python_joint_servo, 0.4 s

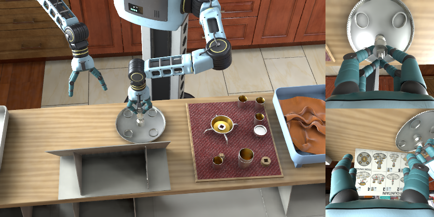R joints -58 142 58 111 93 -48 -54, 519 -80 206, 38 27 -88, -58 82 0, 112, tips 19 -66 131, 19 66 131, -19 66 131, -19 -66 131. L joints 88 35 -99 103 -94 81 2, 448 105 90, -1 1 -100, 40 -92 -1, 12, tips 19 15 130, 19 -13 130, -19 -5 130, -19 5 130. Torso joints 669. Base. Camera 1494 602 1525, -58 -22 -78, -36 93 0
right.servo_j([-1.006, 2.476, 1.008, 1.940, 1.628, -0.833, -0.938])
right.gripper.move(0.112)
right.move_thumb(0.019, -0.066, 0.131)
right.move_index(0.019, 0.066, 0.131)
right.move_middle(-0.019, 0.066, 0.131)
right.move_ring(-0.019, -0.066, 0.131)
left.servo_j([1.541, 0.614, -1.736, 1.800, -1.635, 1.409, 0.036])
left.gripper.move(0.012)
left.move_thumb(0.019, 0.015, 0.130)
left.move_index(0.019, -0.013, 0.130)
left.move_middle(-0.019, -0.005, 0.130)
left.move_ring(-0.019, 0.005, 0.130)
torso.move(0.669)
base.move(0.000, 0.000, 0.000)

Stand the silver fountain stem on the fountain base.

right.servo_j([-1.010, 2.479, 1.009, 1.933, 1.630, -0.832, -0.943])
left.servo_j([1.529, 0.610, -1.744, 1.789, -1.647, 1.397, 0.032])
left.gripper.move(0.000)
left.move_thumb(0.019, -0.003, 0.123)
left.move_index(0.019, 0.016, 0.114)
left.move_middle(-0.019, 0.022, 0.111)
left.move_ring(-0.019, -0.022, 0.111)
